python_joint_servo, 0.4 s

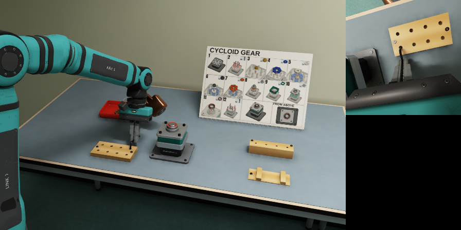R joints 24 8 112 -6 78 -16, 559 -248 32, -32 4 -95, 11 99 0, 4. Camera -499 -557 749, 86 14 -49, 15 -99 -1
arm.servo_j([0.423, 0.133, 1.961, -0.099, 1.357, -0.275])
arm.gripper.move(0.004)

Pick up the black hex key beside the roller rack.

arm.servo_j([0.424, 0.106, 1.931, -0.086, 1.362, -0.288])
arm.gripper.move(0.000)
